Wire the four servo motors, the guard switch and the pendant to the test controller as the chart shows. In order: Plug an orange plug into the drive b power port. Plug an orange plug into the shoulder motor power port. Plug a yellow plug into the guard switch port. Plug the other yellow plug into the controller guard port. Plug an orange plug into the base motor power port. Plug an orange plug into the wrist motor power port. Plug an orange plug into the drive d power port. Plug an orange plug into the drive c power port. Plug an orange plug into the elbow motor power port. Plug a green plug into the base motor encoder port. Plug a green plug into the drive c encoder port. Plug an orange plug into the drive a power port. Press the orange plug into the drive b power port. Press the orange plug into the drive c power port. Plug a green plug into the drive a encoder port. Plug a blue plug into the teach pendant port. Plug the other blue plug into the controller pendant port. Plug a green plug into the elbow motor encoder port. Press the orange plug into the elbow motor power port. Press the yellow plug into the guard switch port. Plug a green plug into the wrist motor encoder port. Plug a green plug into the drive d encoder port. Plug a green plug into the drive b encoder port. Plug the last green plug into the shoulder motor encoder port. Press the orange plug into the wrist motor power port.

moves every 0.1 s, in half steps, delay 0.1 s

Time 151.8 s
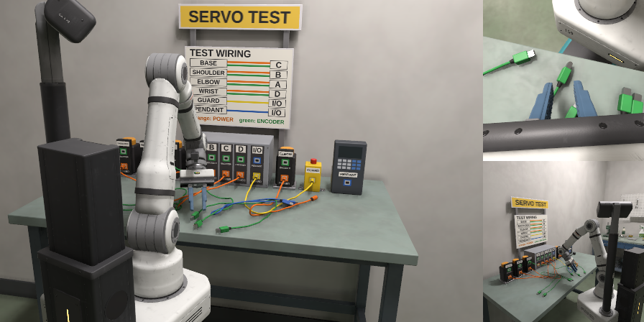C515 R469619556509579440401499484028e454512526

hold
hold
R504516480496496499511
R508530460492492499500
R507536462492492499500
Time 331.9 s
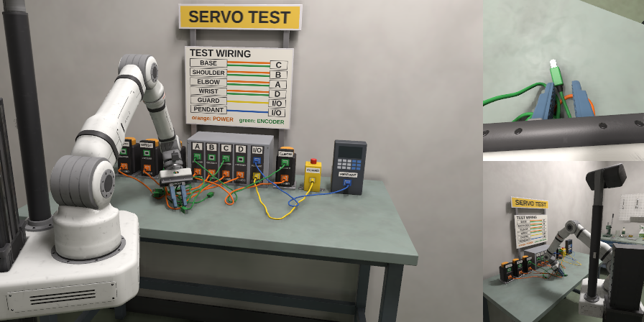C515 R452626581523580445408500462023e428513554

hold
hold
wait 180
R501502496501502503505
R501494496
R506486491
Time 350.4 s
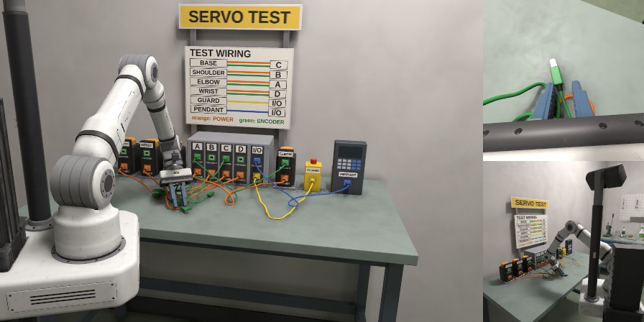C515 R452626581523580445408500462023e429513554

R510480487
R514482482
R515490478
R514494482
R512494486
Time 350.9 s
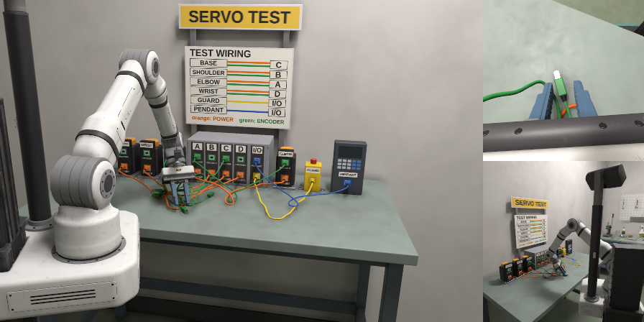C515 R455623578522581445407499462028e430509551

hold
hold
hold
R496500490498498499500
R490500481498496499500
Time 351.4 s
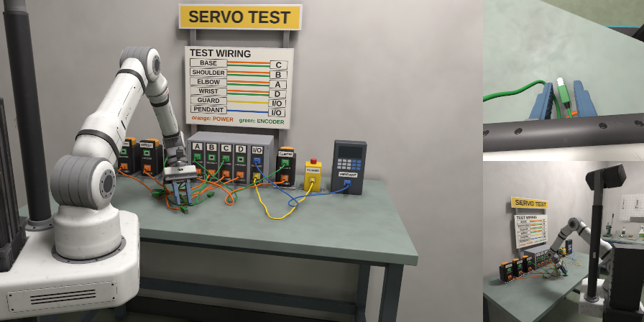C515 R456622576522581445407499462028e431508549

R486498471500490500500
R484498465500484500500
R483504461500480500500
R487514462500482500500
R496524466500488500500
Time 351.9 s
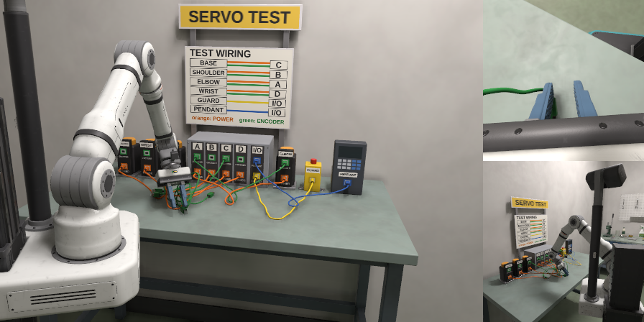C515 R453622569528580447412499453028e427503546

R509530473500494500500
R522526489
R534516507
R536506517
R532502517
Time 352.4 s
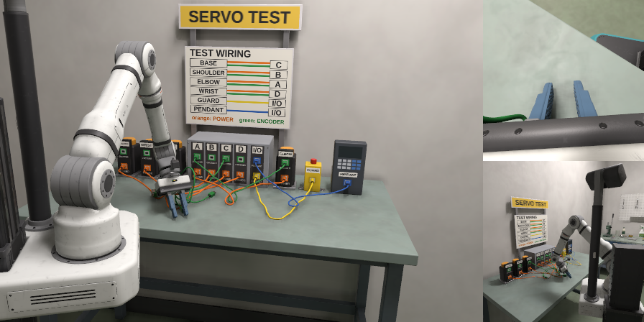C515 R458628565531580449415499448028e430505548

R524500514
R520500510
R510500506
R506498502
hold
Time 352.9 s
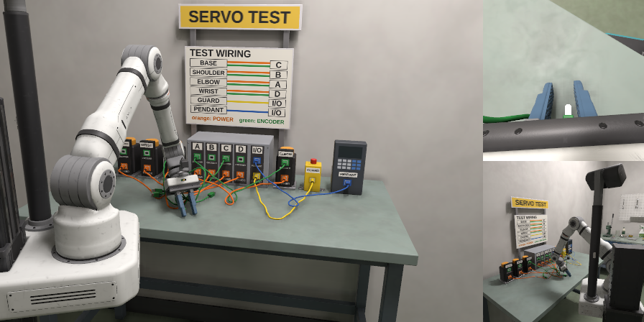C515 R462628568531580449415499448028e432507548

hold
hold
hold
R492500503500504500503
R485500509500510500503
R481500516500514500497
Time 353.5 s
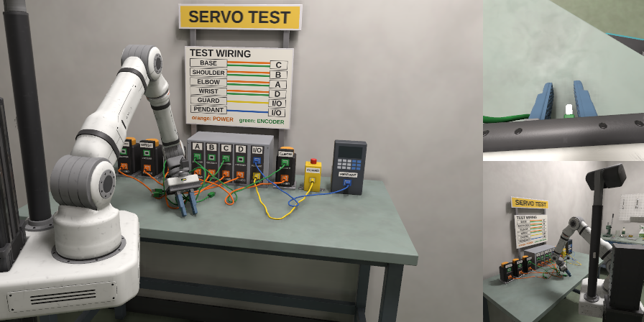C515 R462628568530580449414499448029e432507548

R477500519500514500500
R477500525
R482500529
R486500529
R490500526
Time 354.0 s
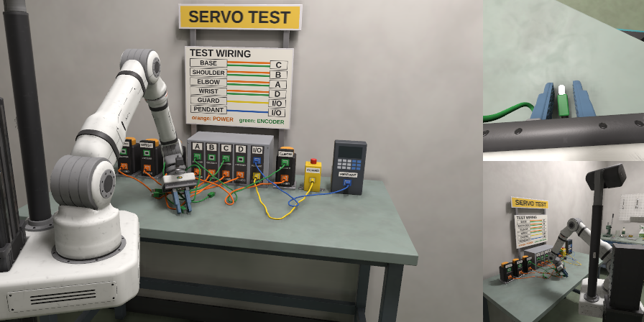C515 R457628574526580446410499456026e430510551

R489500522
R491500516
hold
R499500502
hold
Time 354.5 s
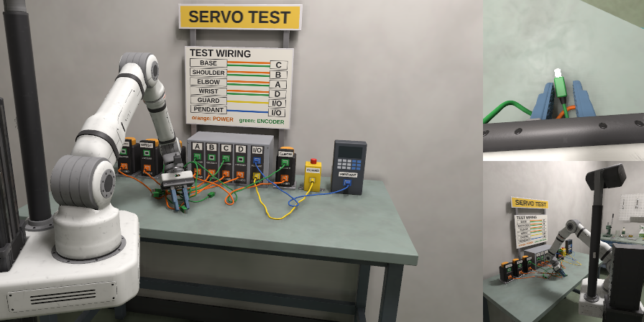C515 R455628578526580446410499456026e429512553

hold
R500500500500502500474
hold
R500500500500500500500
hold
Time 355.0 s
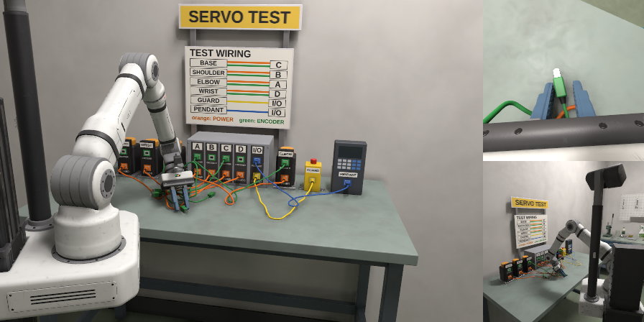C515 R455628578526580446410499456026e429512553

hold
hold
hold
hold
hold
